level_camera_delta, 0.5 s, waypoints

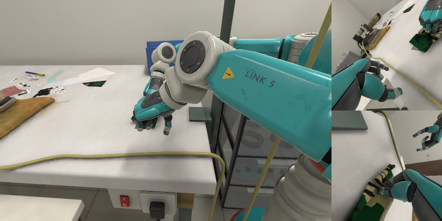R -45 266 439, -26 96 1, -9 -1 -100, 0, tips 10 24 84, 11 33 83, 4 29 46, -6 27 41, -14 26 37. L -30 195 256, -4 99 15, 96 8 -26, 27, tips 10 -6 82, 10 -56 83, 4 -29 49, -6 -27 44, -14 -25 39. Camera 1058, -2 52 85, 100 3 0

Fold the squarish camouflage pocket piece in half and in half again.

R500488500t501516495i502487495m500500497r500501497l500501498 L500500500t500500500i500500500m500500500r500500500l500500500
